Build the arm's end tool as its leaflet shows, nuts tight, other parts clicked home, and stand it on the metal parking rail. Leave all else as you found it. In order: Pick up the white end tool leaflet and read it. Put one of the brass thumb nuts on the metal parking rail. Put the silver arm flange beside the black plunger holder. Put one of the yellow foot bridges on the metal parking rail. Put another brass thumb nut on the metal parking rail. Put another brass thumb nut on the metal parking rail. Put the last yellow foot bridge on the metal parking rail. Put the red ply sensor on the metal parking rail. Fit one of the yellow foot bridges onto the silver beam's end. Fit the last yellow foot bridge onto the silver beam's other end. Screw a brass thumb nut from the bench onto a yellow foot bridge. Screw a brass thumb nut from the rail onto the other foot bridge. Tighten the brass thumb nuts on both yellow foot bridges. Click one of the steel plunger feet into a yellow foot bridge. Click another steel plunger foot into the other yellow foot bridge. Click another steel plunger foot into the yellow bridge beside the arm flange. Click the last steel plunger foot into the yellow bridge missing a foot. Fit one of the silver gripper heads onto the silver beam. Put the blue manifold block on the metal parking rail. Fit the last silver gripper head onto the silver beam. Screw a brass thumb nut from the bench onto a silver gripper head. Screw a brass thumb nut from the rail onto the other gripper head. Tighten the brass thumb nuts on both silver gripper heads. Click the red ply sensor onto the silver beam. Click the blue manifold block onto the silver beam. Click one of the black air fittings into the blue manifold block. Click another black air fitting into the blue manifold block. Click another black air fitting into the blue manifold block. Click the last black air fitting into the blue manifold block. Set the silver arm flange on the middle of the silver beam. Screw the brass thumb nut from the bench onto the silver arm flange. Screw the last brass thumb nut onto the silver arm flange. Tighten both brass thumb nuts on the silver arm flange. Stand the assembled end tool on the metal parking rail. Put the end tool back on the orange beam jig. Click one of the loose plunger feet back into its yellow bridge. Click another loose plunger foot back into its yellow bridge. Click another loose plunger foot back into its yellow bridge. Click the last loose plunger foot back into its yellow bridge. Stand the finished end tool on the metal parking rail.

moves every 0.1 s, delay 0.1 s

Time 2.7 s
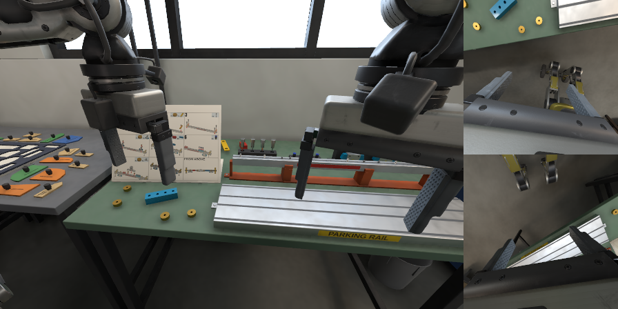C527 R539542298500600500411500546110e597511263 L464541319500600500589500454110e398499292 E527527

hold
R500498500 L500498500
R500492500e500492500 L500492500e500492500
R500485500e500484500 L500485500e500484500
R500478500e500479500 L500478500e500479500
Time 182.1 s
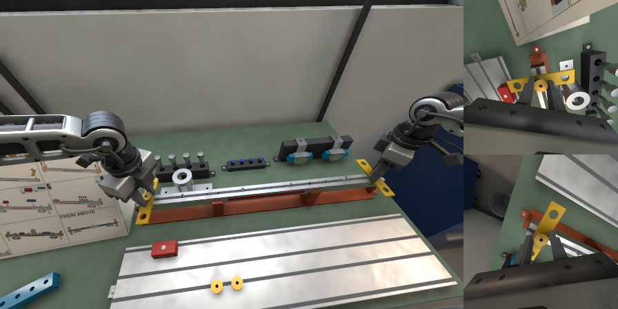C546 R605606335500600500432500427033e627537268 L446606316500600500541500591025e388531278 E493546

L500500500500544500500
L500500500500542500500e500496500
L500500500500541500500
L500500499500542500500
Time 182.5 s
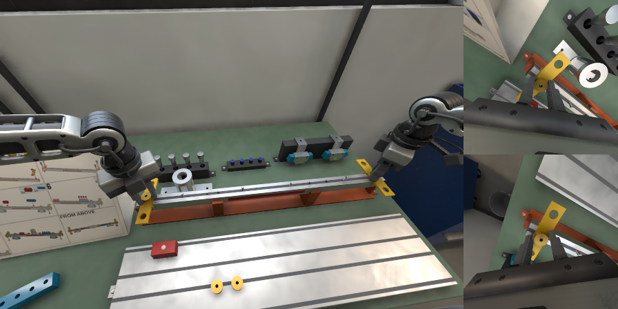C546 R605606335500600500432500427032e627537268 L446606316500600501586499550025e388531278 E493546

L500500499500542500500
L500500500500542500500
L500500500500541501500
L500500500500540500500e501496501
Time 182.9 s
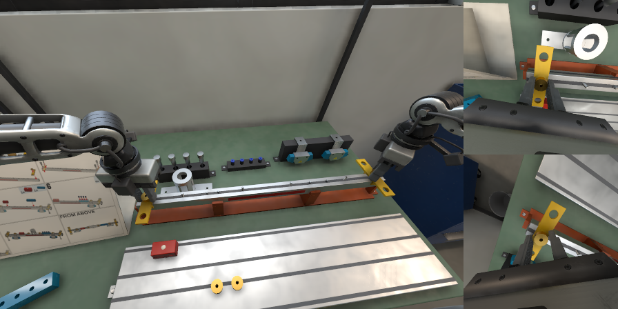C546 R605606335500600500432500427033e627537268 L446606316500600500600500492024e388530278 E493546

L500500500500533500500
L501500501500517500500
hold
hold
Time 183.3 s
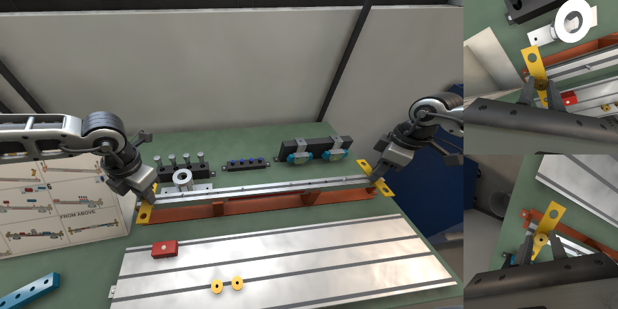C546 R605607335500600500432500427033e627538268 L446606316500600500590500457025e389530278 E493546

L501500500500501500515
L501500500500501500508
hold
hold
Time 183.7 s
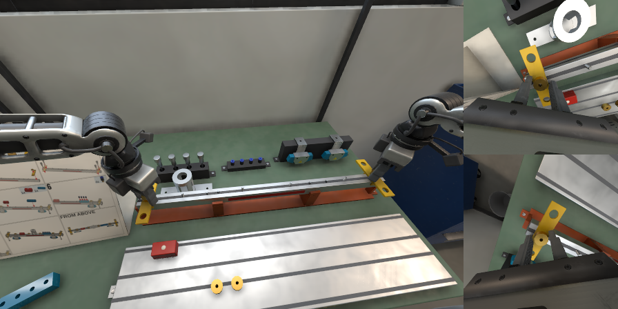C546 R605607335500600500432500427033e627538268 L446606315500600500590500456033e389530278 E493546

hold
L500496500
L500491501500499500500
L500482503500498500500
L499475507500495500505
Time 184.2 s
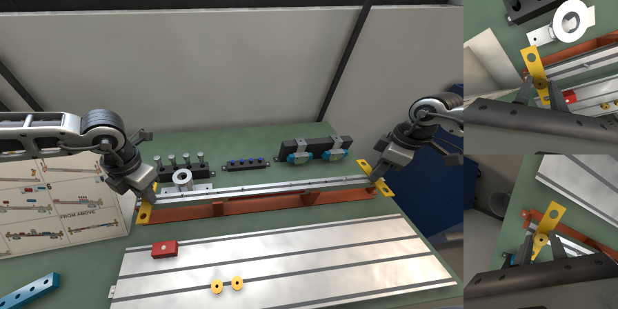C546 R605607335500600500432500427033e627538268 L446605316500600500590500456033e389529278 E493546

L498472518500490500500
L497475532500484500500
L496484546500480500500
L495494555500477500500
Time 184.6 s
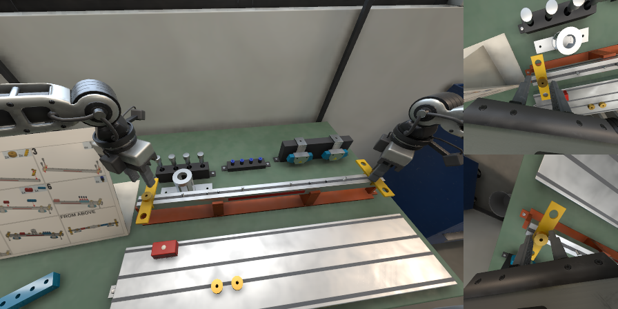C546 R605607335500600500432500427033e627538268 L446594323500600500595500470038e390525279 E493546

R500500500 L495504554500477500500e526501524
L496512547500479500500
L497514533501484500500
L498514519501489500500
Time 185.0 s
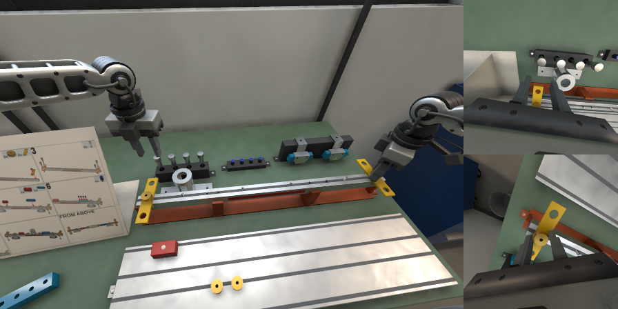C546 R605606335500600500432500427033e627537268 L444594345500600499600500502038e401525289 E493546

L499509509
hold
hold
hold
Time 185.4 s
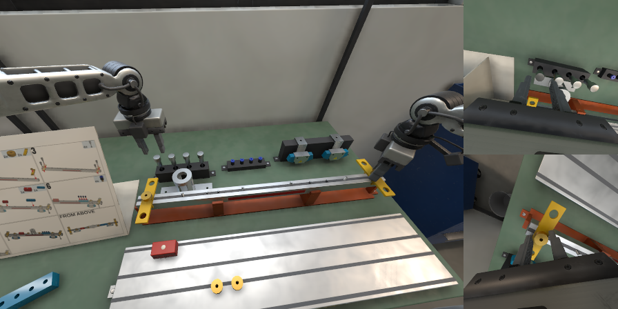C546 R605606335500600500432500427033e627537268 L443597350500600500599500512038e404528292 E493546

Re500506499 L499504500e500507500
L499508500e500507500
L499513499e500506500
L500515500e500507500
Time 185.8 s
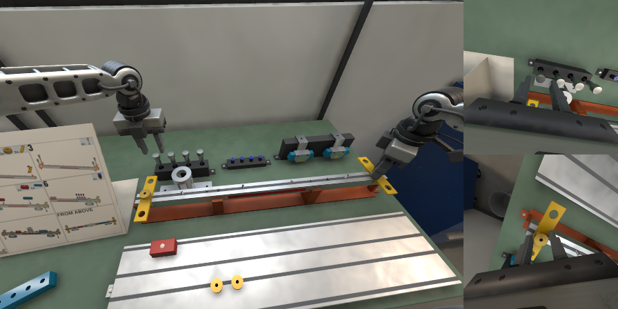C546 R605604335500600500432500427033e627537268 L443597350500600500599500512038e404527292 E493546

L500516499
L500513500
L500508500
L500505500
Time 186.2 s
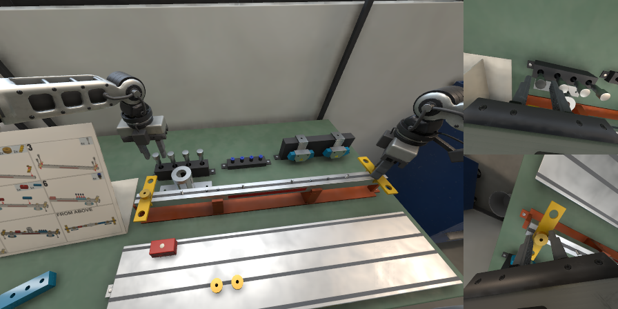C546 R605603335500600500432500427033e627537267 L443603350500600500599500512038e404530292 E493546

hold
hold
L500500500500499500462
hold
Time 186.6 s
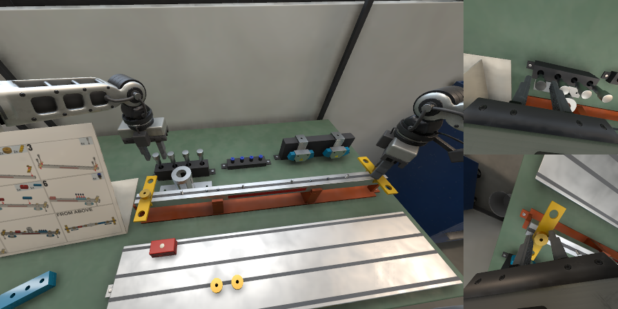C546 R605603335500600500432500427033e627537267 L443604350500600500599500512037e404530292 E493546

hold
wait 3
R500496500 L500494500
R499490500 L500488500
R495484501500499500500 L500478500
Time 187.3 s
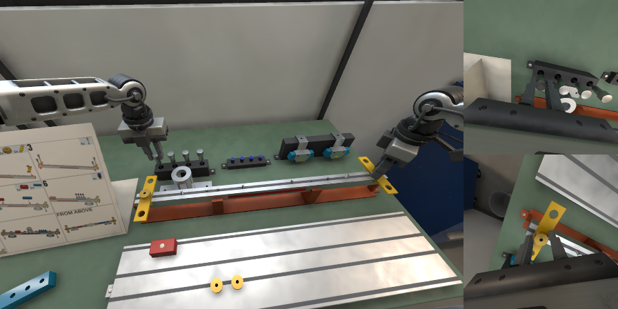C546 R605603335500600500432500427033e627537267 L443603350500600500599500513019e404530292 E493546

R487481502500497500505 L500470499
R471485504500492500500 L500464499
R455490507500488500500 L500463495
R443496509500486500500 L501465485
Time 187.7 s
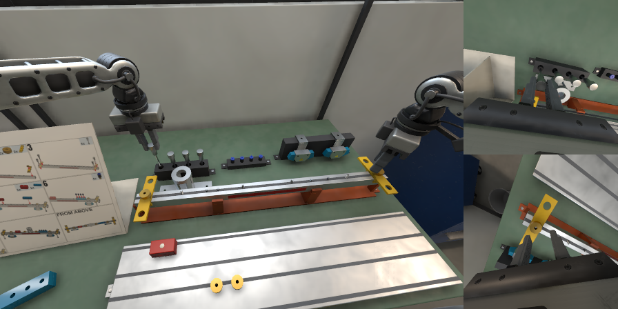C546 R599596336500600500436500423038e626537269 L443591350500600500599500513019e403525291 E493546

R438499510500484500500e481507537 L503470474
R436500510500484500500 L504480462
R435500509500484500500 L505489455
R435500509500484500500 L504496462
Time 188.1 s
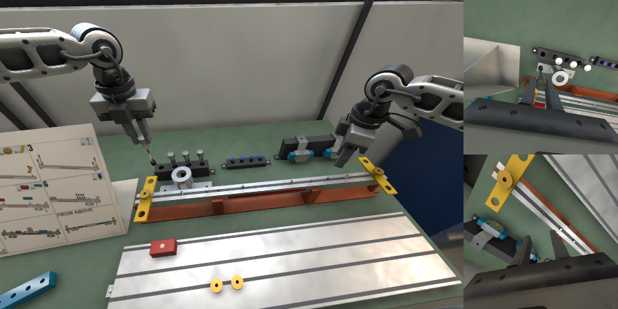C546 R573595340500600500455500411038e619540284 L444579340500600501599500513019e397519285 E493546

R435500510500483500500 L503499474e491495489
R435501511500483500500 L501500487
R435500510500484501500 L500500496
R435500510500484501500
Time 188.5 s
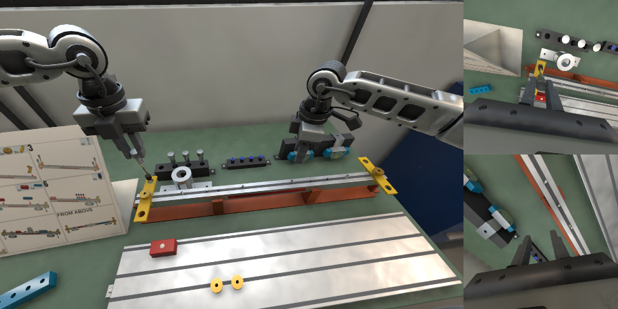C546 R545595344501600500478500402038e603544301 L445578328500600500599500513019e392517279 E493546

R436500510500484500500
R436500510500484500500
R435500510501483500500e443496519
R435500510501483501500e440493515
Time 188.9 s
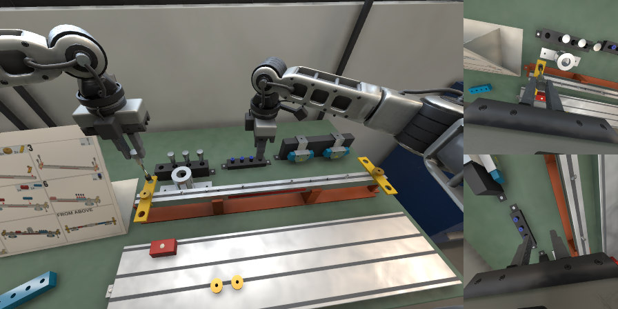C546 R518595349500600499502499400038e580546314 L445578327500600500599500513019e392517279 E493546

R436499510501484501500
R438500510500485501500
R443500509500486500500
R457500507501489500500
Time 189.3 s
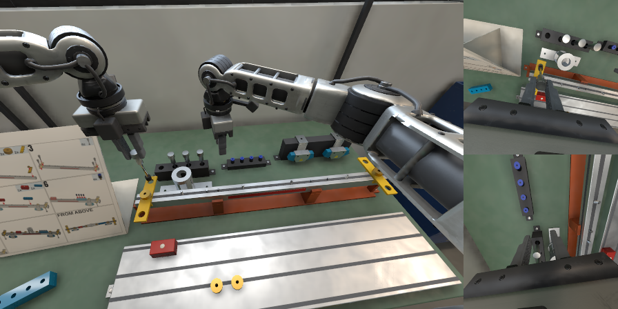C546 R490595353500600499526499403038e553543318 L445578328500600500599500513019e392517279 E493546

R472500505501492501500
R487500503
hold
R500500501
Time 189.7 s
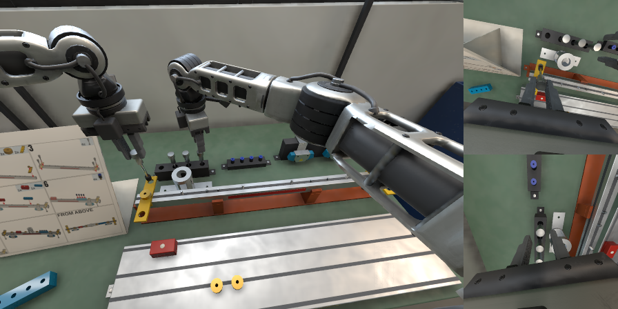C546 R477595354500600499538499407038e537541316 L445578328500600500599500513019e392517279 E493546

hold
hold
R500503500
R500508500
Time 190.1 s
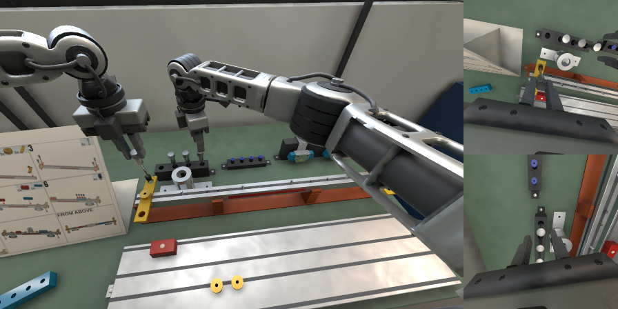C546 R477595355500600500538500407038e537541316 L445578328500600500599500513019e392517279 E493546

R500513500
R500516500
R500516500
R500514500
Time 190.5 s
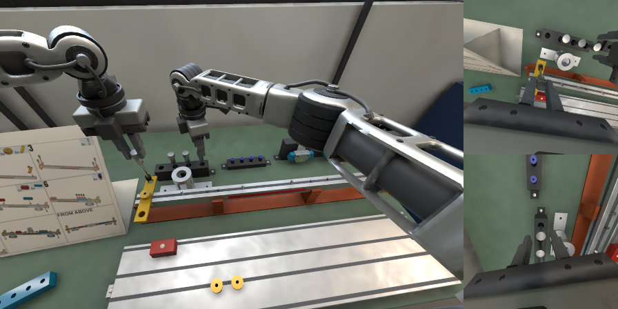C546 R477601355500600499538500407038e537544315 L445578328500600500599500513019e392517279 E493546

R500508500
R500504500
hold
hold
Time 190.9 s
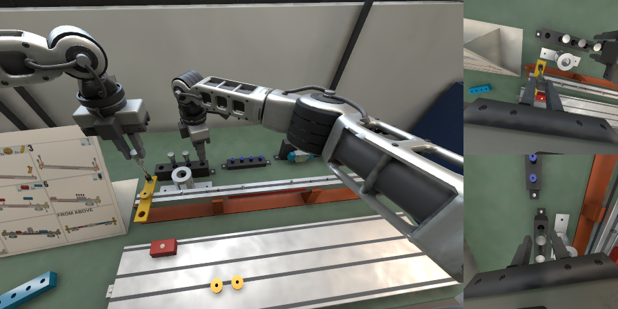C546 R477604355500600500538500407038e537545315 L445578328500600500599500513019e392517279 E493546

R500500500500500500462
hold
hold
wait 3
R500495500
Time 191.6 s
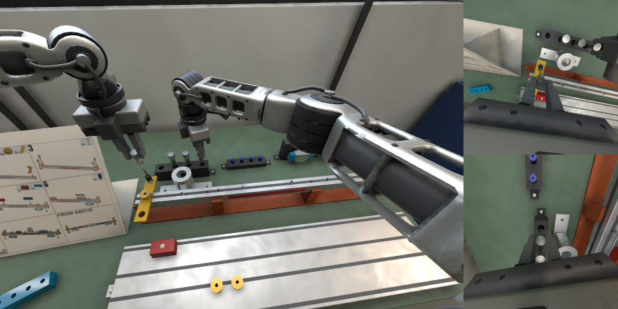C546 R477604355500600500538500407019e537546315 L445578328500600500599500513019e392517279 E493546

R500488500
R500478500
R500471500
R501465500
